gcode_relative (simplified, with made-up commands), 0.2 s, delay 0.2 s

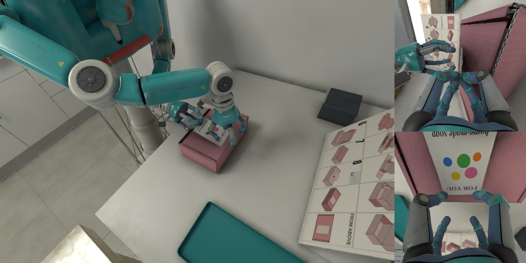R 528 0 111, 14 0 -99, 67 74 10, 61, tips 0 -38 123, 38 0 123, 0 37 123, -37 0 123. L 411 -5 105, 96 7 -26, -12 -75 -65, 0, tips 0 7 119, 6 0 119, 0 -6 119, -7 0 119. Base. Camera 720 -349 605, -45 47 -76, 80 59 -11

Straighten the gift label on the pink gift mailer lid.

T1 G91 G1 X0.0 Y0.0 Z0.0 A0.0 B0.0 C0.0 S61.9
T2 G91 G1 X0.5 Y0.0 Z0.1
T2 M100 (middle) 0.0 0.0 -1.0
T2 M100 (ring) 0.0 0.0 -1.0
